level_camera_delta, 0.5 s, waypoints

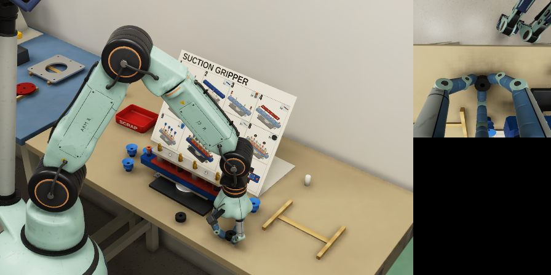R 84 1100 1125, -1 100 1, -38 -1 92, 23, tips 0 -19 146, 17 10 146, -17 9 146. Base. Camera 1966, 1 58 82, 100 -2 0

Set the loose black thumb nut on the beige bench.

R500500500500500500509t500495500i503502500m496503500 B500500500
